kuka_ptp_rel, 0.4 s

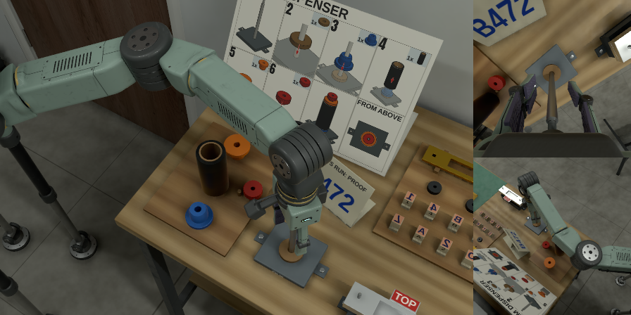R joints -24 103 85 64 81 99 109, 850 -100 102, 0 -1 -100, 50 -87 1, 58. Torso joints 582. Camera 871 -544 1005, -14 54 -83, 98 19 -4

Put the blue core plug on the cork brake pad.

PTP_REL {A1 -0.17, A2 1.10, A3 -0.78, A4 0.87, A5 -0.85, A6 0.99, A7 -1.01}
